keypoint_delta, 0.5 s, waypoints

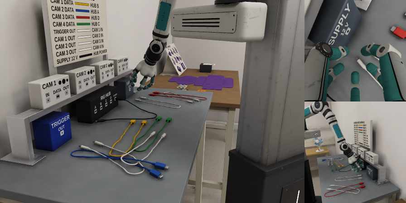R -71 313 1355, -39 84 37, 60 54 -59, 47, tips 0 -31 146, 30 -10 147, 19 25 146, -19 25 147, -30 -10 147. Base. Camera 401, 0 29 96, 100 0 0

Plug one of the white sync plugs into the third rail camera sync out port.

R488523507498498503504503498t500499500i501500500m501502500r500501500l499500500 B500500500
